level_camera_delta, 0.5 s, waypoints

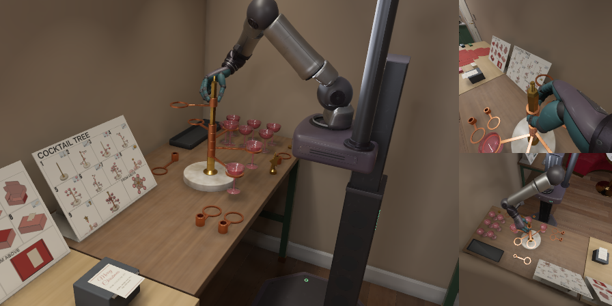R -37 432 1474, 3 82 -57, -100 -1 -8, 23, tips 15 27 124, 23 65 125, 6 65 125, -10 43 56, -22 42 51. Base. Camera 775, 2 41 91, 100 -6 0

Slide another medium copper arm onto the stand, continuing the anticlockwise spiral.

R499562498500500500485t504530489i498484495m499486494r500500500l500500500 B500500500
